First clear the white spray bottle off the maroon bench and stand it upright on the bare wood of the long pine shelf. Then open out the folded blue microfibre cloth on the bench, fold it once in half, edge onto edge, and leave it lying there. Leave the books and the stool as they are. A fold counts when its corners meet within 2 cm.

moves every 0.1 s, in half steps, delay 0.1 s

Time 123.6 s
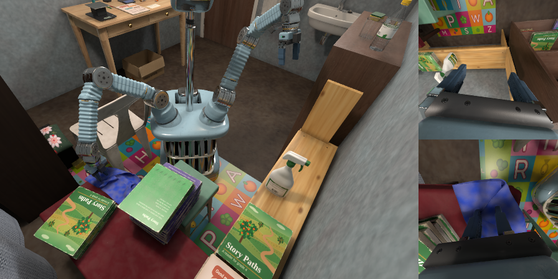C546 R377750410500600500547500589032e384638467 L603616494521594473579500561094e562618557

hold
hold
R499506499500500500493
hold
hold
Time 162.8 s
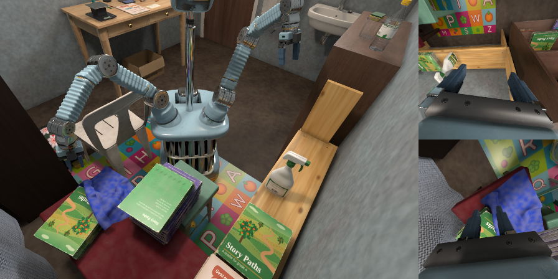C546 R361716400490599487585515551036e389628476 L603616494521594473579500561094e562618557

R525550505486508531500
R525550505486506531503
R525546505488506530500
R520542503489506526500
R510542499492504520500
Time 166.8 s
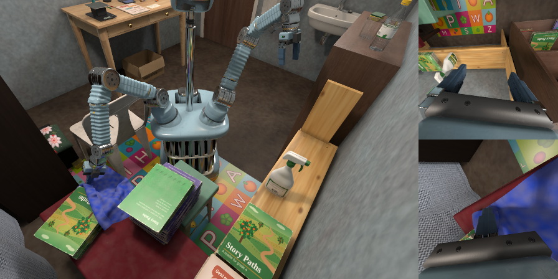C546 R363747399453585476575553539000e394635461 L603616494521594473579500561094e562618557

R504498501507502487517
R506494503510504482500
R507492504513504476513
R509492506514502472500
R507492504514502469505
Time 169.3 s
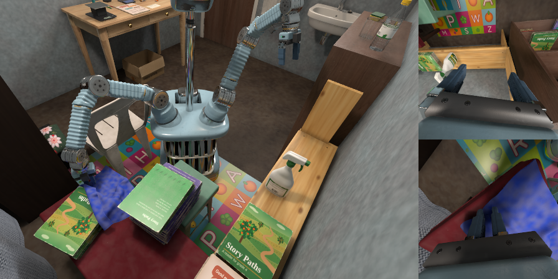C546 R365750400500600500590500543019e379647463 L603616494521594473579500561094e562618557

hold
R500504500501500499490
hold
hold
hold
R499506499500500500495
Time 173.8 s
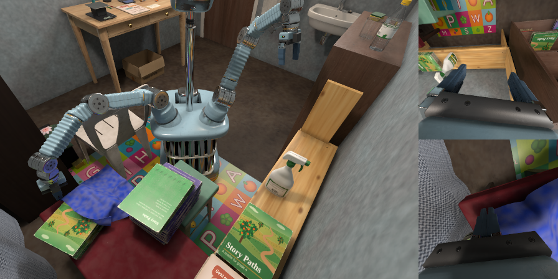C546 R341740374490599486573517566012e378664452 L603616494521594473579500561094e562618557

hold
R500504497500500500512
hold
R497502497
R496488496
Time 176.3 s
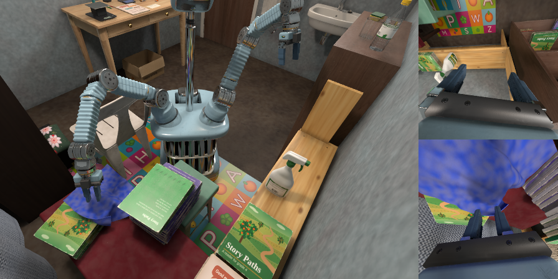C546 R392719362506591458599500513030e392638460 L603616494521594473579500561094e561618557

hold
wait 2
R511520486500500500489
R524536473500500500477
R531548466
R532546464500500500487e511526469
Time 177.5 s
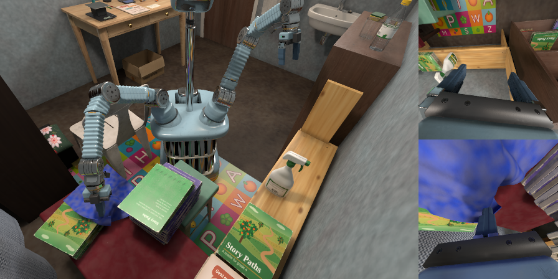C546 R401730350506590456599500513000e395648448 L603616494521594473579500561094e561618557

R511514457490500499500
R510516459
R507520462497500500500
R504520462
R501522462
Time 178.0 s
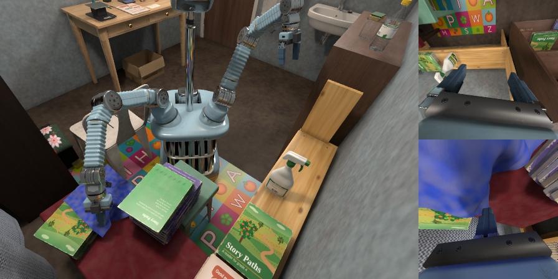C546 R404734340507587451599500513000e397655442 L603616494521594473579500561094e562618557

R500522460497500500500
R498522459496500499500
R498520459493500499500
R500516460490500499500
R500496466
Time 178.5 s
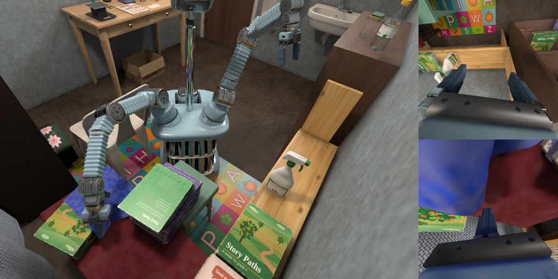C546 R404738331507586449599500513000e400665436 L603616494521594473579500561094e562618557

R497472475
R496446484500500500500
R497434497503500500500
R496440527507496501500
R493458561511490503500
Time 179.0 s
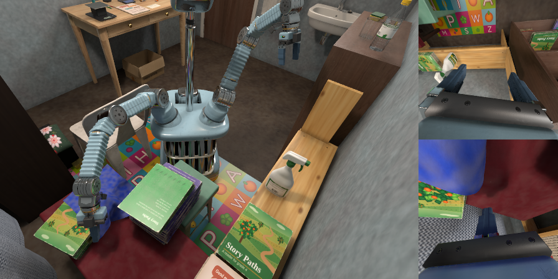C546 R404728326507584447599500513000e402666435 L603616494521594473579500561094e561618557

R489472591516484504500
R489482605518482504500
R488486612518482504500
R488488615518482504500
R490488610518482504500
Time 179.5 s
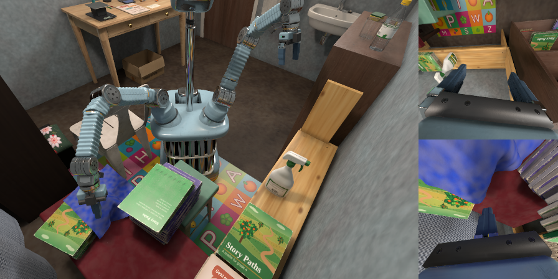C546 R402720348510590458597501525000e395647449 L603616494521594473579500561094e561618557

R492490599517484503500e481448565
R491492578514486503500
R493496555510490501500
R497502528
hold
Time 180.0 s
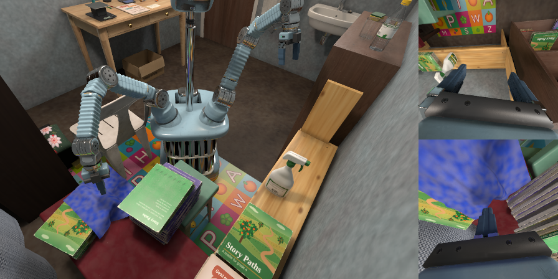C546 R400716370511595469593501537000e391636463 L603616494521594473579500561094e561618557

R497504500503500500500
hold
R499504499
R506512500503496500500
R516526504506490503500
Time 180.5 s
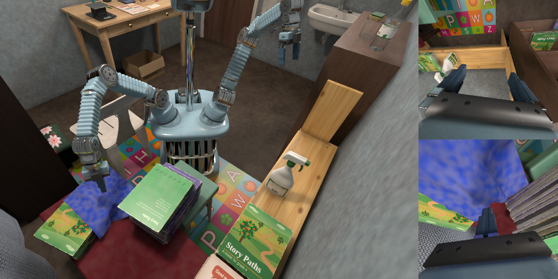C546 R400716372512595471592500538000e391635463 L603616494521594473579500561094e562618557

R528544511510484507500
R541558515516480510500
R545564517518476510500
R547566518518474510500
R540566517517476511500
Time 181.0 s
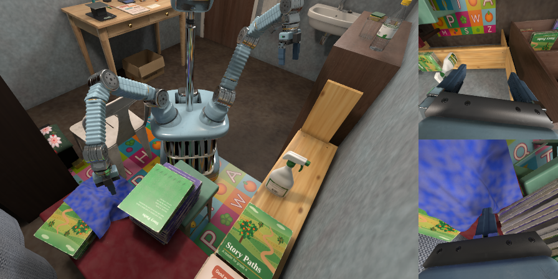C546 R408726375510598483586500551000e393639457 L603616494521594473579500561094e561618557

R524564515514480511500
R510562513513486510500
R503564514511488508500
R500558511510490507500
R500546508506494506500
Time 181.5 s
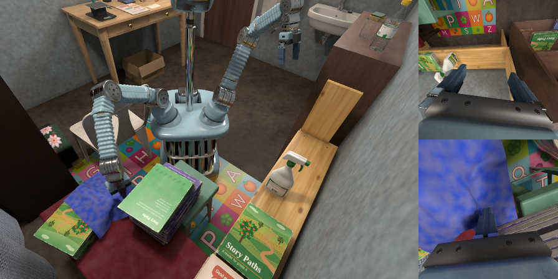C546 R414742380502600497576500565000e397646448 L603616494521594473579500561094e561618557

R501538504503496503500
R503532503
R504524507500498500500
R507514518500494500500
R513510527501488499500
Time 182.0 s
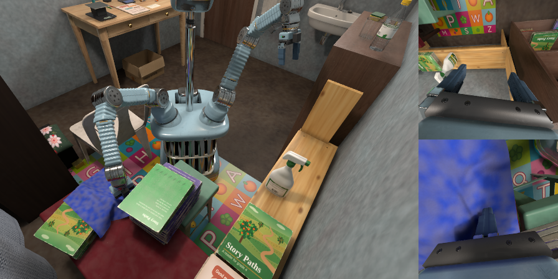C546 R415751381500600500573500568000e398650445 L603616494521594473579500561094e561618557

R513510530501488499500
R514510531503488500500
R514508531503488500500
R514508531501488499500
R513510530501488499500
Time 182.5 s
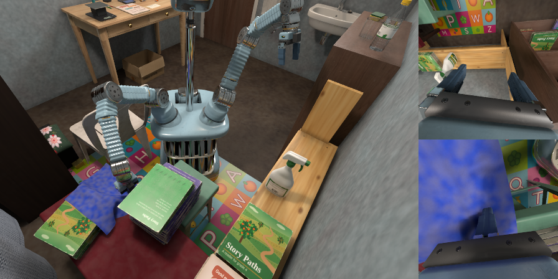C546 R419751388500600500566501575000e398646448 L603616494521594473579500561094e561618557

R510508521501490499500
R506508511
R501498504
R497476503
R491454497500500500510
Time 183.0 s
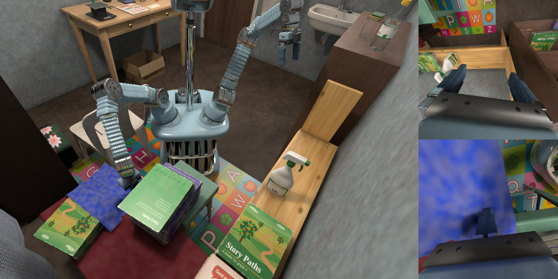C546 R421750393500600500561500579000e398643450 L603616494521594473579500561094e561618557

R482440490500498500506e493472530
R466436483501496501511e488478530
R450430476503492500500e486480528
R440426469501492499516
R435426467500490500500
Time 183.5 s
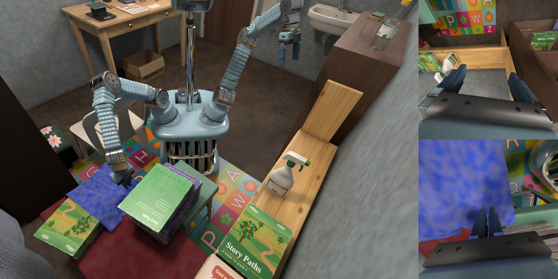C546 R414734390500600500558500581011e395638456 L603616494521594473579500561094e561618557

R432440461500490500504
R429466455500492500500
R427490448500492500504
R426502447500492500500
R429508447500492500504
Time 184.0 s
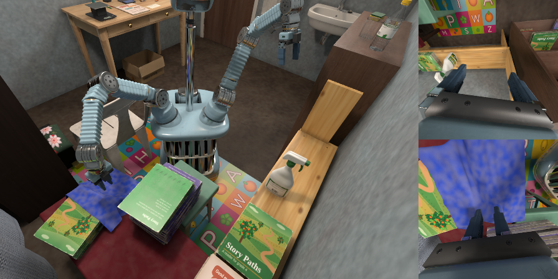C546 R399721381500600500552500585027e392641455 L603616494521594473579500561094e561618557

R430510448500494500500
R439510454499494501500
R453508462
R469506475500498503500
hold
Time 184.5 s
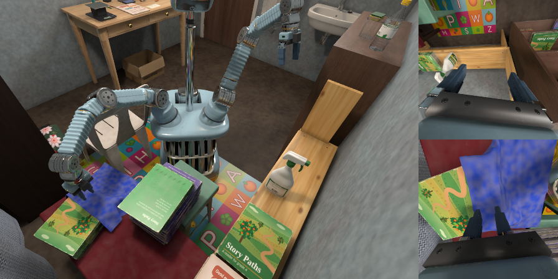C546 R380722369501600500547500588031e391655446 L603616494521594473579500561094e561618558

hold
hold
R496526487500502500500
R494546477500506500500
R494556475500508500500
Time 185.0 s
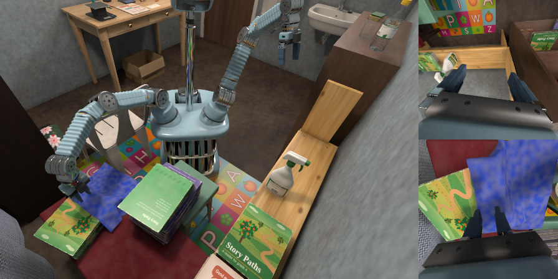C546 R378723367500600500547500588031e392658444 L603616495521594473579500561094e561618558

R494548480500506500500
R496544487
R497538494
R499524499
R499512499499500499497
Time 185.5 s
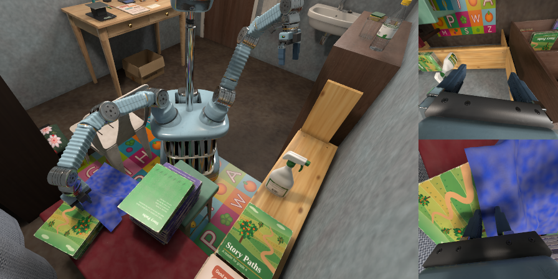C546 R377734363500600500551500586031e392666439 L603616494521594473579500561094e561618558

hold
R500510497500500500494
hold
hold
R499510496501500499492
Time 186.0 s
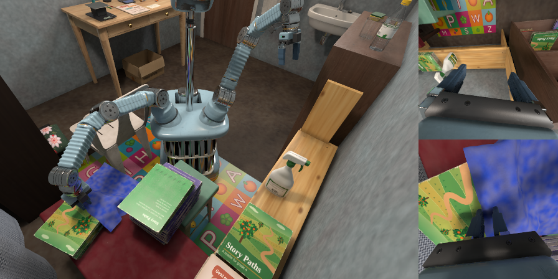C546 R378735363500600500551500586022e392666440 L603616494521594473579500561094e561618558

hold
hold
R499510499
R499510499500500500494
hold
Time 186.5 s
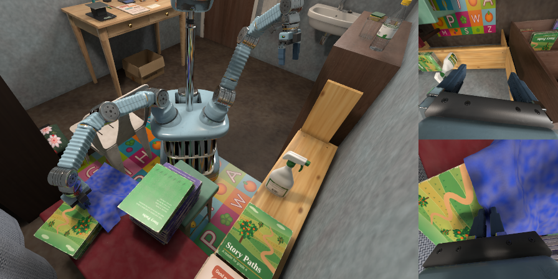C546 R377735363500600500551500586015e392667439 L603616494521594473579500561094e561618557

hold
hold
hold
hold
hold
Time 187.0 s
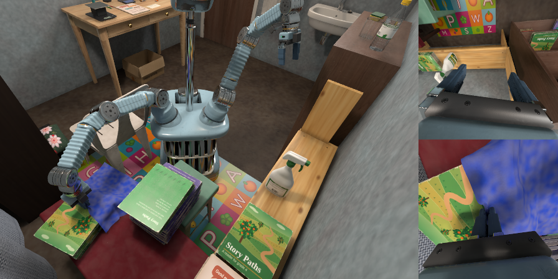C546 R377735363500600500551500586009e392666440 L603616494521594473579500561094e561618557

hold
hold
hold
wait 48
R501496501499498501500
R503484506494496503500
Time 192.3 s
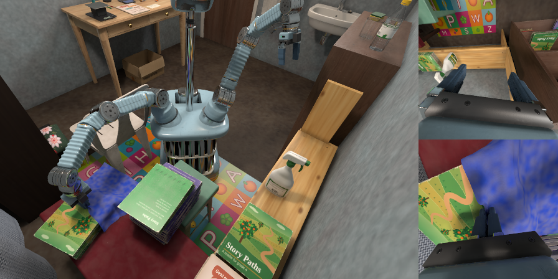C546 R377735363500600500551500586009e392666440 L603616494521594473579500561094e561618557

R506474511493496504495
R507472516490496504500
R512476525487498507500
R516480532484498507500e488420564
R522484538483498509500e493422567
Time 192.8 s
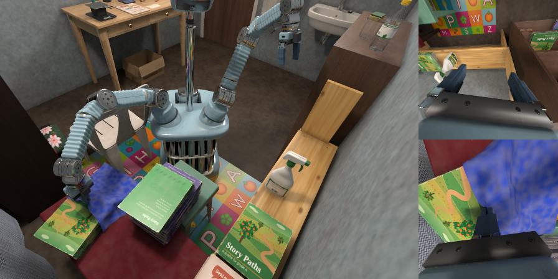C546 R379728367495600492548509587003e390653448 L603616494521594473579500561094e561618557

R522490541483500509500
R524496544482500510500
R523502545479500510500
R523506545477500511500
R523508545477500511500
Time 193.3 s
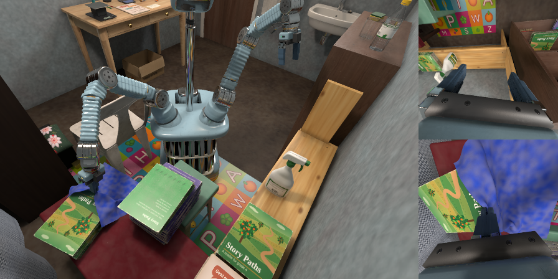C546 R386725378486596475546529584003e391635463 L603616494521594473579500561094e562618557

R522512544479500513500
R520516542480500511500
R522522541479500510500
R520526539479500510500
R520528537482500510500
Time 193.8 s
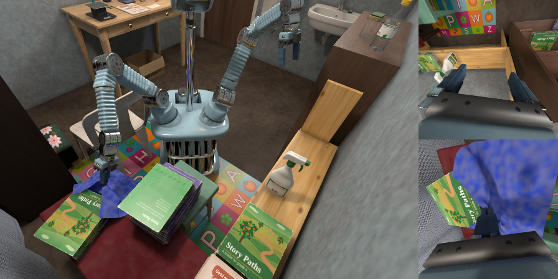C546 R392728390476587457541549576003e398625473 L603616494521594473579500561094e561618557

R517528534482500510500
R516532530483500509500
R514532525484500507500
R513534524484500507500
R511534523484500507500
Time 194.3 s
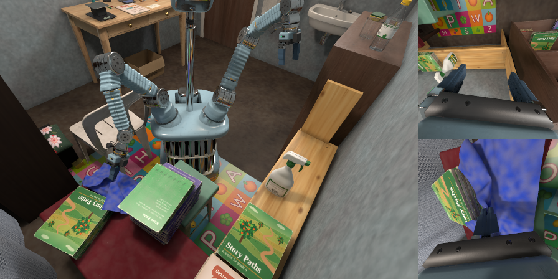C546 R396735399469577444536564568003e398625472 L603616494521594473579500561094e561618557

R511534520487500507500
R510534518489500506500
R509532514490500504500
R507530513492500503500
R506530511493500504500
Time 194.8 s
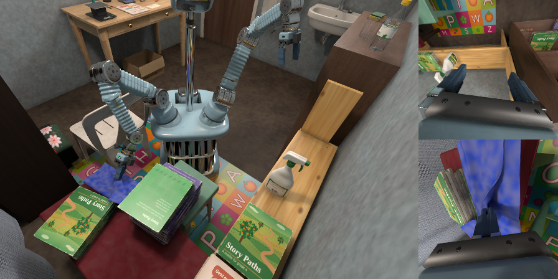C546 R400742404465568436533573560003e394632465 L603616494521594473579500561094e562618557

R504528510493500504500
R503520506
hold
hold
hold
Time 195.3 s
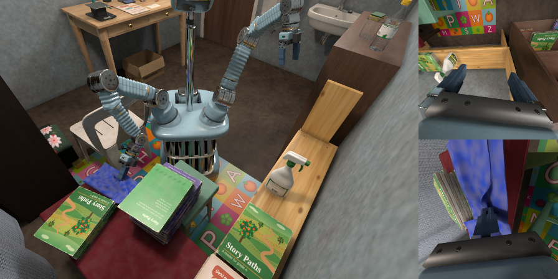C546 R401747406464564433531576557003e392638459 L603616494521594473579500561094e562618557

R501506507
R506508514500500500511
R506506511
hold
hold
R500504500
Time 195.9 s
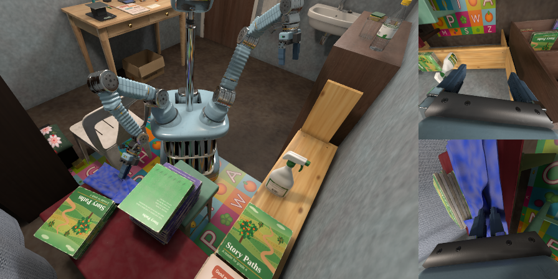C546 R402747408464564433531577557014e392638459 L603616494521594473579500561094e561618557

hold
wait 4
R500498503507500496516
R503490508514500494512
R507480513521502490500
R510474515525504483500
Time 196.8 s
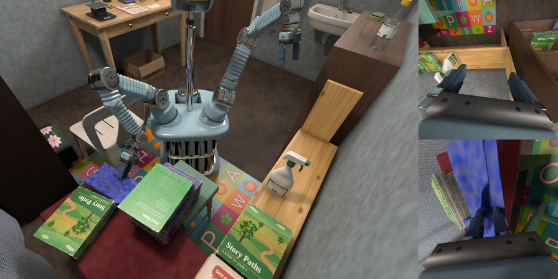C546 R403746409465568436532573560026e393635462 L603616494521594473579500561094e561618557

R510466507527508479500
R510460496524514476503
R513458487522516474500
R513458484520516474500
R511460477518518473500
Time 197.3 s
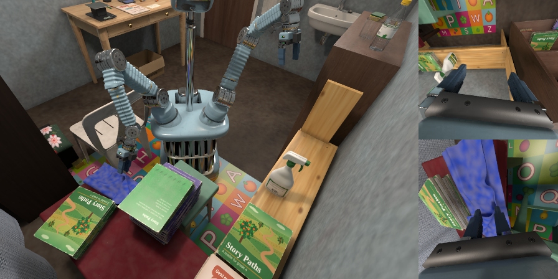C546 R405736411474585455550552570029e400621477 L603616494521594473579500561094e561618557

R507466473515522473500
R505474469513524473500
R501482467510524473503
R498484465508524474500
R497482463508526474500
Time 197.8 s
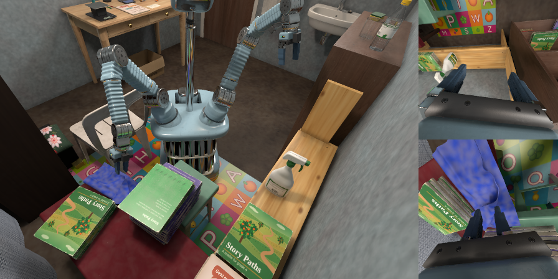C546 R407727404489594468572530563032e400620479 L603616494521594473579500561094e561618557

R500482463508526474500
R500484463508526474500
R500484466508522477500
R500486469506520480500
R498490476506516486500
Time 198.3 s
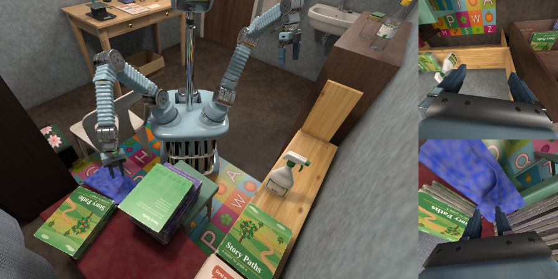C546 R407721395504597476589508546032e397624475 L603616494521594473579500561094e562618557

R498496484504510490500
R500500492501504496500
hold
hold
R499504499
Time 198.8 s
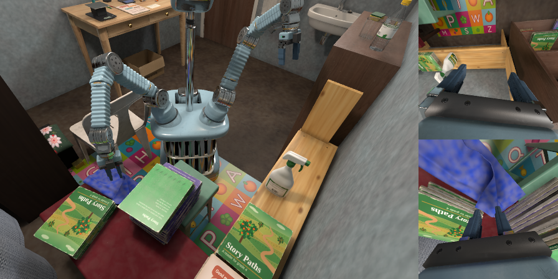C546 R407719391509597478592500539032e396625473 L603616494521594473579500561094e561618557

hold
R497504500500504497500
R497508500501508493500
R497512503501514487503
R496514504501518482500
R496514507501522479500
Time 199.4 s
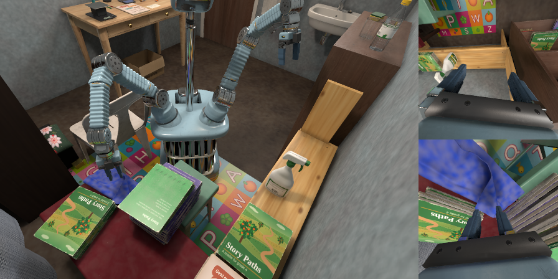C546 R407720392514596477595494532035e395626473 L603616494521594473579500561094e562618557

R496516507501526476500
R496518507503526475503
R493518507503526475500
R494516506503526475500
R494516506501526473500
